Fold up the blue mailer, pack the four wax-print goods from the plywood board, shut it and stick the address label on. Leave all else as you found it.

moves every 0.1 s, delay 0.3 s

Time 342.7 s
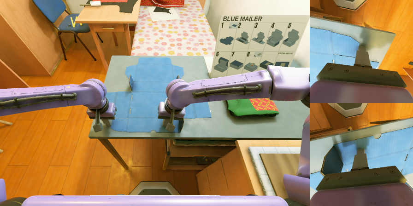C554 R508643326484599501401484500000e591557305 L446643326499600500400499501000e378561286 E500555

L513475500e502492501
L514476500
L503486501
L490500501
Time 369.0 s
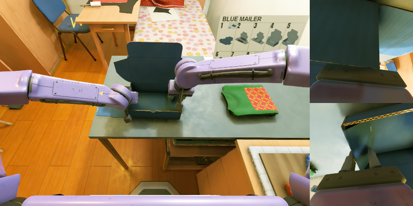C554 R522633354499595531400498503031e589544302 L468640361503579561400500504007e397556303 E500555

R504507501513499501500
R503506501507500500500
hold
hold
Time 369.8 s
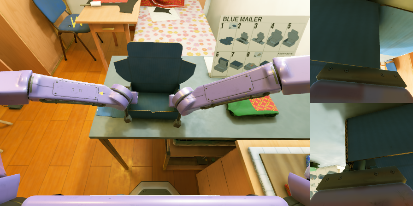C554 R523637354502580559400500504025e586542302 L468640361502579561400500504007e397556302 E500555

R506503501
R508504501499500499482
R508504501
hold
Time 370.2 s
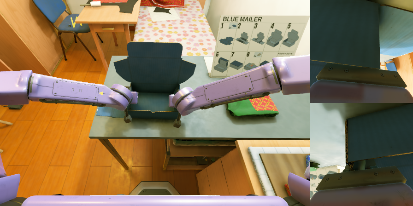C554 R523637354502581559400500504025e586542302 L468640361502579561400500504007e397556302 E500555

hold
R504503502
R506505502
R507507502
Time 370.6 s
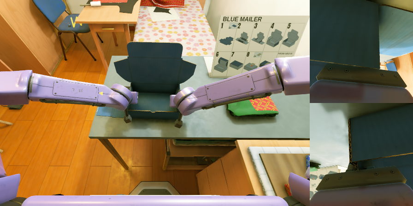C554 R525638354502581559400500504014e587542302 L468640361502579561400500504007e397556302 E500555

R507509502
R507512502
R506514502
R506516502
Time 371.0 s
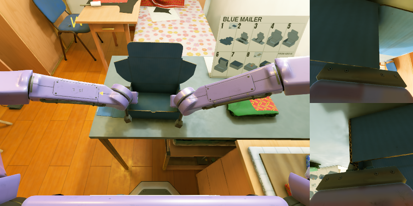C554 R525638354502581559400500504013e587542302 L468640361502579561400500504007e398556303 E500555

R506517502
hold
hold
R506515502500500500515
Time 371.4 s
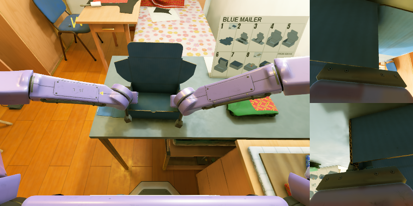C554 R525638354503581559400500504013e587543302 L468640362502579561400500504007e398556303 E500555

R506515503500500500504
R505513503
R505512503
R504513504
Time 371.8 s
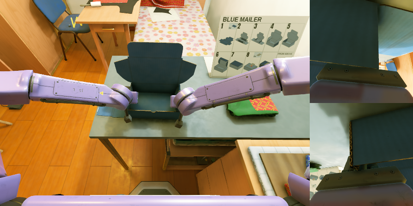C554 R525639354503582558400500504027e587543302 L468640361502579561400500504007e398556303 E500555

R502513504
R501513504502500499494
hold
hold
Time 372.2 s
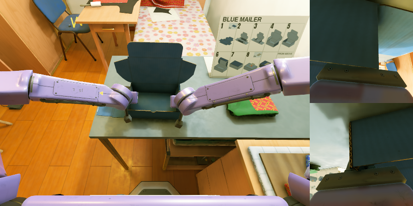C554 R525639354501582557400499503019e587543303 L468640362502579561400500504007e397556303 E500555

hold
R502504503502501498503
R502497503
R502495503
R502496504503500499480
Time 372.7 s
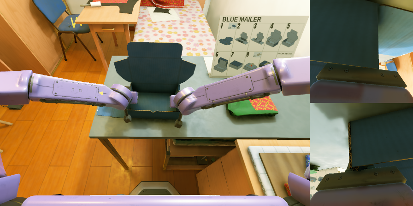C554 R524639354501582557400499503017e587543303 L468640362503579561400500505007e397556303 E500555

hold
R501499503
hold
hold
